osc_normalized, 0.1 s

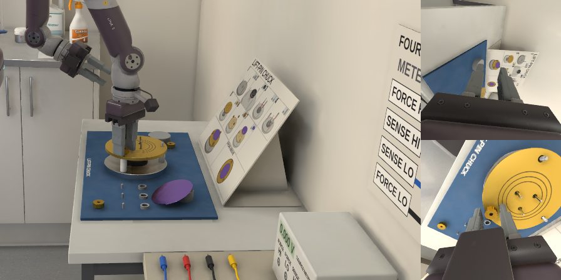R 446 -63 86, 0 0 -100, 64 77 0, 34. L 399 318 161, 86 -23 -45, 44 -11 89, 30. Base. Camera 384 -1461 642, 18 92 -35, 98 -16 8

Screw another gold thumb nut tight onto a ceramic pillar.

[0.000, 0.000, 0.005, -0.001, 0.002, 0.359, 0.27, 0.000, 0.000, 0.000, 0.000, 0.000, 0.000, 0.36, 0.000, 0.000, 0.000]
